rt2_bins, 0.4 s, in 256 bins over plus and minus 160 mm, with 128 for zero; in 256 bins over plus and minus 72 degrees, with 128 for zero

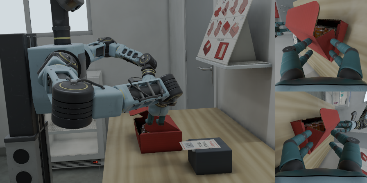R 363 -124 157, -13 85 -51, 7 52 85, 48, tips 18 -32 131, 19 32 132, -19 32 131, -19 -31 131. L 375 113 134, -5 -69 -72, -10 72 -68, 46, tips 18 31 131, 19 -31 131, -19 -31 131, -19 31 131. Base. Camera 263 -1207 433, 5 98 -18, 100 -6 -5

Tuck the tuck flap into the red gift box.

0 88 170 146 76 122 134 147 128 128 128 128 128 128 128 128 128 128 128 128 134 130 132 159 130 125 154 128 129 128 128 128 128 128 128 128 128 128 128 128 128 128
